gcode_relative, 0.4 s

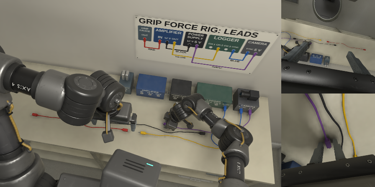R 544 -91 20, 3 25 -97, -99 13 0, 27. L 304 89 547, 0 0 -100, 0 100 0, 110. Base. Camera 57 -42 1235, 47 9 -88, 18 -98 -1

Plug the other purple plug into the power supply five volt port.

T1 G91 G1 X0.3 Y0.4 Z-3.2 A0.1 B-0.2 C0.6 S27.3
